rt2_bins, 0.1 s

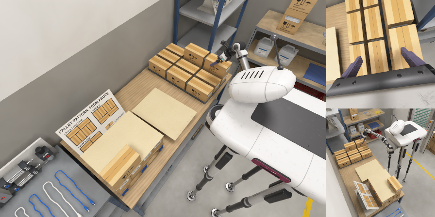R 518 -522 1127, 56 0 -83, 1 -100 0, 110. Base. Camera 173 598 2081, 34 -45 -83, -79 -61 0

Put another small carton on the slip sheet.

0 128 112 127 129 128 125 0 128 128 128
